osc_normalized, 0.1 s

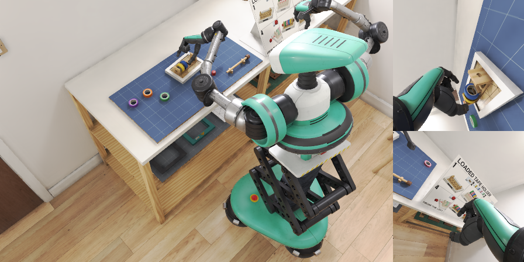R 434 -279 1032, 0 -21 -98, 100 0 1, 28, tips 15 17 125, 15 76 125, 6 44 74, -10 40 66, -21 39 59. L 665 213 883, -24 73 -64, -95 -32 0, 40, tips 15 -9 124, 15 -84 126, 7 -44 74, -10 -40 66, -21 -39 59. Base. Camera -451 776 2105, 49 -27 -83, -51 -86 -2

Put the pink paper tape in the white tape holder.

[0.000, 0.000, 0.000, 0.000, 0.000, 0.000, 0.42, 0.000, 0.000, 0.000, 0.000, 0.000, 0.000, 0.000, 0.000, 0.000, 0.000, 0.000, 0.000, 0.000, 0.000, 0.000, 0.021, -0.069, 0.007, -0.094, -0.030, -0.001, 0.16, 0.000, 0.000, 0.000, 0.000, 0.000, 0.000, 0.000, 0.000, 0.000, 0.000, 0.000, 0.000, 0.000, 0.000, 0.000, 0.000, 0.000, 0.000]
